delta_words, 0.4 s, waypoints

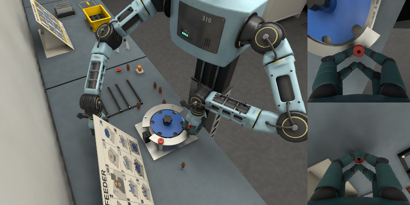R -271 876 568, 0 100 -1, 17 1 98, 0, tips 19 -2 130, 19 6 131, -19 3 130, -19 -5 130. L 164 811 536, 0 100 0, 77 0 64, 21, tips 19 19 130, 19 -19 131, -19 -10 129, -19 1 128. Base. Camera 1753, -1 76 65, 100 2 0

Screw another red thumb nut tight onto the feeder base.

R right 0 tipaway 0 open 1t500506497i500489495m500489495r500511495 L left 6 up 1 near 3 cw 22 close 15t500487496i500522491m500515492r500486492
